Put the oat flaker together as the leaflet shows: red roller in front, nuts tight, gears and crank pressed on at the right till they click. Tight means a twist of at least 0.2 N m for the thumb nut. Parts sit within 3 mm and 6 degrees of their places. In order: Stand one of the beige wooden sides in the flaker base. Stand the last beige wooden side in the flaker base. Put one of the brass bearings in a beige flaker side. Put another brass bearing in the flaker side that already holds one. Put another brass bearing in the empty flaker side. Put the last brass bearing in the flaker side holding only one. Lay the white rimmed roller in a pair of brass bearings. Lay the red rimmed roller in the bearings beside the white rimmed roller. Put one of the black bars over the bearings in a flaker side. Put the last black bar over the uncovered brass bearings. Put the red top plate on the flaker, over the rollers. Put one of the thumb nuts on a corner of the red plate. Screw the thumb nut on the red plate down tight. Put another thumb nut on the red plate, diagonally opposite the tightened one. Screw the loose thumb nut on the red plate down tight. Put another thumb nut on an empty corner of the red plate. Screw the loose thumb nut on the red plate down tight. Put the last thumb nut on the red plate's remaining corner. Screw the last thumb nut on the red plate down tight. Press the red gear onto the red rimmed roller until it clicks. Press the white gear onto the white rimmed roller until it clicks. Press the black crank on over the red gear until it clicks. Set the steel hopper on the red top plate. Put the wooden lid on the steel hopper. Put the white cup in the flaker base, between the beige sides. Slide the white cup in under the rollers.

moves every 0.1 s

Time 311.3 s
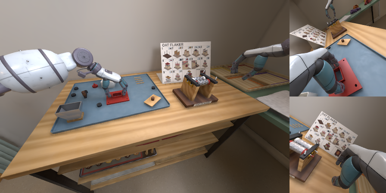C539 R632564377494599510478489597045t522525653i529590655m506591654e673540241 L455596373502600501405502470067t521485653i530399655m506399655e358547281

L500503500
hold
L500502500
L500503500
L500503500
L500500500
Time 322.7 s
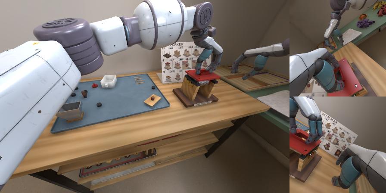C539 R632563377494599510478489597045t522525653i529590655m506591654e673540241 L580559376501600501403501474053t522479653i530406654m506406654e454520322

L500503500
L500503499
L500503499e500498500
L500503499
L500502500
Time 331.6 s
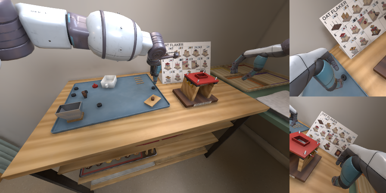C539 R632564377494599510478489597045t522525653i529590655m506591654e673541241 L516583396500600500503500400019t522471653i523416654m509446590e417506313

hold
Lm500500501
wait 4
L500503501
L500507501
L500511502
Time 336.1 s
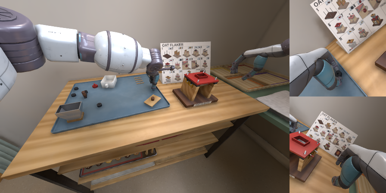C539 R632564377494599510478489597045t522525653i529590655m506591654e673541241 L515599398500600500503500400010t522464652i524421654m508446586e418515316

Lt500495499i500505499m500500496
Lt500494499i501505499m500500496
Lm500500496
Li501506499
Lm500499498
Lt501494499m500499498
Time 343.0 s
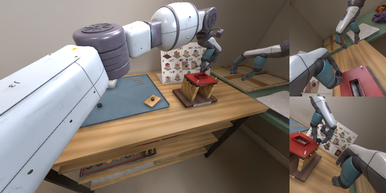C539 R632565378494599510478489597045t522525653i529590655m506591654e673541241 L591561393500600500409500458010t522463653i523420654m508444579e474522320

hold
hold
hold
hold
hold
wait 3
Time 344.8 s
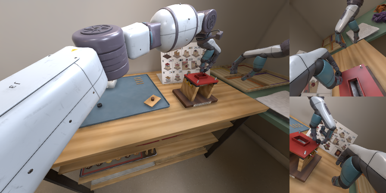C539 R632565378494599510478489597045t522525653i529590655m506591654e673541241 L590563392500600500409500458010t522463653i523420654m508444579e473523320

L500502500
hold
L499502500
hold
hold
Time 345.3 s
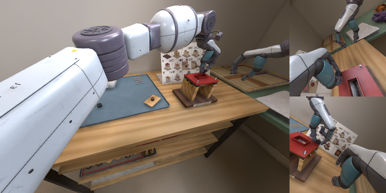C539 R632565378494599510478489597045t522525653i529590655m506591654e673541241 L590564392500600500409500458010t522463653i523420654m508444579e473523320

hold
L500500500
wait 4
Lt501495499i501504499m500500501
Lt500503500i500497500m500500503
Lt500505500i500495500
Lm500500503
Lm500500503
hold
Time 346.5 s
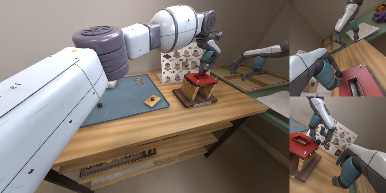C539 R632565378494599510478489597045t522525653i529590655m506591654e673541241 L590564392500600500409500458017t521467653i523415654m508444583e473523320

Lt500499500i500501500m500500502
Lt500496500i500504500m500500502
Lt501492499i501509499
Lt501489498i501511498
Lt499490498i502510498m500500501
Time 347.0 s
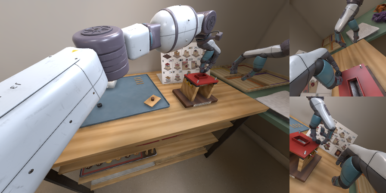C539 R632565378494599510478489597045t522525653i529590655m506591654e673541241 L590564392500600500409500458010t522463652i524420654m509445585e473523320

Lt498491498
Lt496491498i503509498m500500501
Lt496490498i505510498
Lt495489499i506510498m500500501
Lt495488499i506511498
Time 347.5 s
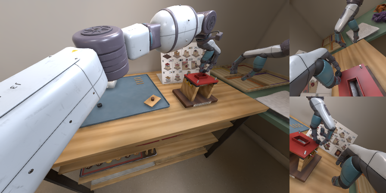C539 R632564378494599510478489597045t522525653i529590655m506591654e673541241 L590564392500600500409500458006t514460653i530423655m508445587e473523320

Lt496488499i505511498
Lt497487498i503512497
Li501511497
Lt496497500i503502500
L500500501t495501500i504499500
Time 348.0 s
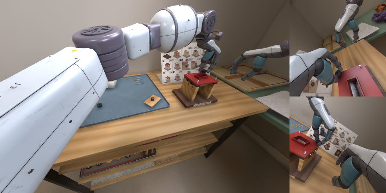C539 R632564378494599510478489597045t522525653i529590655m506591654e673541241 L590563392499600500409500458000t505455653i538428654m508445587e473523320

Lt495502500i505497500
Lt500505500i501495500
Lt507508500i494492500
Lt514510500i486491500
Lt516508500i484493500
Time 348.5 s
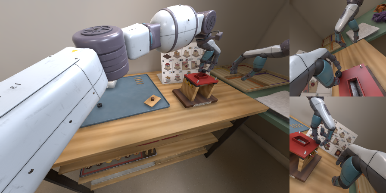C539 R632564378494599510478489597045t522525653i529590655m506591654e673541241 L590563392500600500409500458013t513464653i531418654m508445587e473523320

Lt512503500i489498500
Lt506496499i495505499
Lt503490498i500510498
Lt502489498i501511498
Lt499492498
Lt497492498i502509498
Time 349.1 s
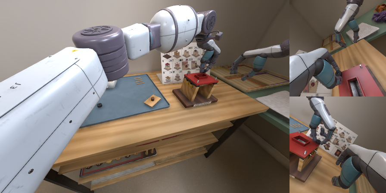C539 R632565378494599510478489597045t522525653i529590655m506591654e673541241 L590563392500600500409500458009t522462652i524421654m509445587e473523320

Lt495491498i504509498
Lt495490498i506510498
Lt494489499i506510498
Lt495488499i506511498
Lt496487499i504512498
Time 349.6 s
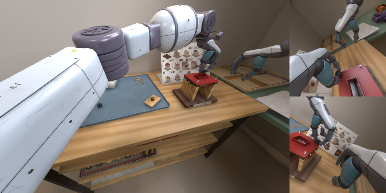C539 R632564378494599510478489597045t522525653i529590655m506591654e673541241 L590563392500600500409500458005t512459653i532423655m509445587e473523320

Lt498487499i503512498
hold
Lt496499499i504501499
Lt495502499i505498499
Lt497504500i503496500
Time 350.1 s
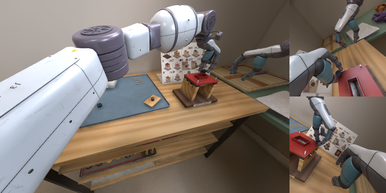C539 R632565378494599510478489597045t522525653i529590655m506591654e673541241 L590563392500600500409500458000t504455653i540427654m509445587e473523320

Lt503508500i497493500
Lt511510500i488491500
Lt516509500i484492500
Lt514505500i487496500
Lt508498500i493502500
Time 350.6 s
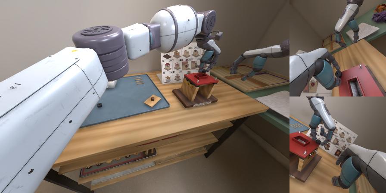C539 R632564378494599510478489597045t522525653i529590655m506591654e673541241 L590563392500600500409500458015t518466653i526416654m509445587e473523320

Lt504492499i498508499
Lt502489498i500511498
Lt499491498i501510498
Li502509498
Lt497491498i504509498
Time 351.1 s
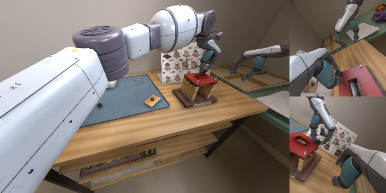C539 R632565378494599510478489597045t522525653i529590655m506591654e673541241 L590564392500600500409500458009t520462653i524421654m509445587e473523320

Lt496490498i506509498
Lt494489498i506510498
Lt494488499i505511498
Lt495487499i504512498
L500501500t497487498i503512497
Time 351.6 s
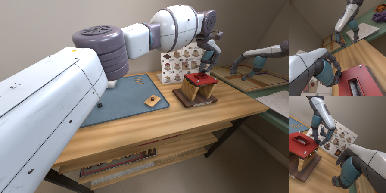C539 R632564378494599510478489597045t522525653i529590655m506591654e673541241 L590563392500600500409500458005t511459653i534424655m509445587e473523320

Lt499487498i502512497
Lt497497500i504503500
Lt496501500i505499500
Lt496502500i504497500
Lt500505500i499494500
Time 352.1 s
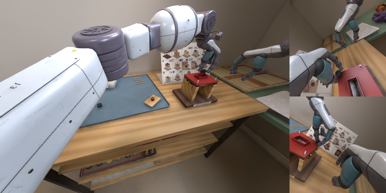C539 R632565378494599510478489597045t522525653i529590655m506591654e673541241 L590564392500600500409500458000t503456653i541426654m509445587e473523320

Lt508509500i492491500
Lt515510500i485491500
Lt516508500i485494500
Lt510501499i490500499
Lt505494499i496507499
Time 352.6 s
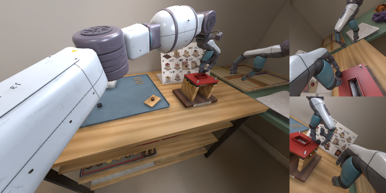C539 R632564378494599510478489597045t522525653i529590655m506591654e673541241 L590564392500600500409500458016t520466653i524416654m509445587e473523320

Lt503489498i500511498
Lt500490498i501511498
Lt499492498i502509498
Lt497492498i503509498
Lt496491498i505509498
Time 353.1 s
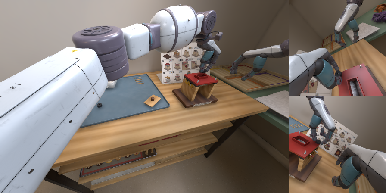C539 R632565378494599510478489597045t522525653i529590655m506591654e673541241 L590564392500600500409500458009t519462652i525421654m509445587e473523320

Lt496490499i506510498
Lt495489499i506511498
Lt496488499i505511498
Lt497488499i504512498
Lt499488499i502511498
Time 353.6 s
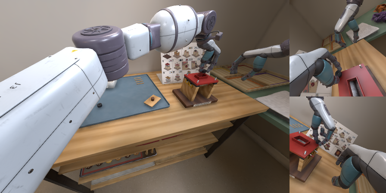C539 R632564378494599510478489597045t522525653i529590655m506591654e673541241 L590564392500600500409500458002t509457653i535426655m509445587e473523320

Lt496497500i503503500
Lt495500500i503499500
Lt495502500i505498500
Lt498504500i502496500
Lt505508500i495492500
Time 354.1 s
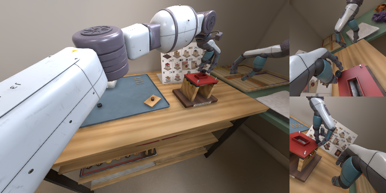C539 R632565378494599510478489597045t522525653i529590655m506591654e673541241 L590564392500600500409500458001t502457653i542426655m509445587e473523320

L500500500t513510500i487491500
Lt517508500i484492500
Lt513504499i488497499
Lt507497499i494504499
Lt503491498i499509498
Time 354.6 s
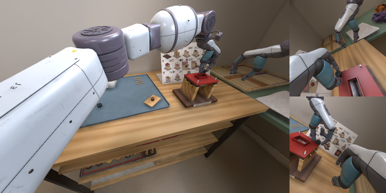C539 R632565378494599510478489597045t522525653i529590655m506591654e673541241 L590564392500600500409500458014t521465653i524417654m509445587e473523320

Lt502489498i501511498
Lt499491499i501509499
Lt498492499i503509499
Lt496492498i504509498
Lt495491498i505510498
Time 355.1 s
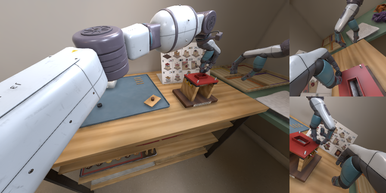C539 R632564378494599510478489597045t522525653i529590655m506591654e673541241 L590564392500600500409500458008t519461653i526421655m509445587e473523320

Lt495489498i506510497
Lt495488498i506511497
Lt496487499i505512498
Lt498487499i503512498
Lt500488499
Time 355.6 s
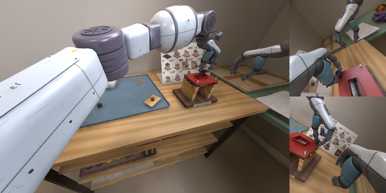C539 R632564378494599510478489597045t522525653i529590655m506591654e673541241 L590564392500600500409500458000t508456653i537426655m509445587e473523320

Lt496499500i503501500
Lt494502500i504498500
Lt496503500i503497500
Lt502506500i498493500
Lt511509500i491491500
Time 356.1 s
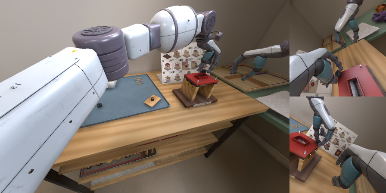C539 R632565378494599510478489597045t522525653i529590655m506591654e673541241 L590564392500600500409500458003t503458653i541424655m509445587e473523320

Lt516509500i485491500
Lt515506499i486495499
Lt509500499i491501499
Lt504493499i497508499
Lt502489499i500511499
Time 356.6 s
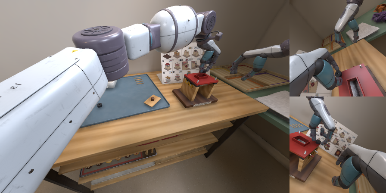C539 R632565378494599510478489597045t522525653i529590655m506591654e673541241 L590564392500600500409500458012t521464652i524419654m509445587e473523320

Lt499491498i501510498
Lt498492498i502509498
Lt497491498i503509498
Lt496491498i505509498
Lt495489498i506510498
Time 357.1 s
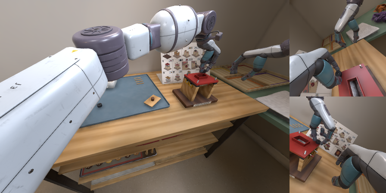C539 R632565378494599510478489597045t522525653i529590655m506591654e673541241 L590564392500600500409500458009t518462653i526421655m509445587e473523320

Lt494488498i506511497
Lt495487499i505512498
Lt497487499i504513498
Lt499488499
Lt496497499i503503499
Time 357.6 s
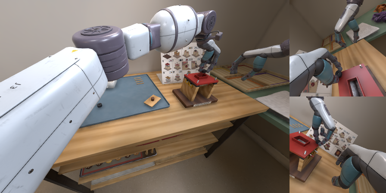C539 R632564378494599510478489597045t522525653i529590655m506591654e673541241 L590564392500600500409500458000t507455653i537427655m509445587e473523320

Lt495500499i504499499
Lt496502500i505498500
Lt500505500i501495500
Lt507509500i494492500
Lt514510500i486491500
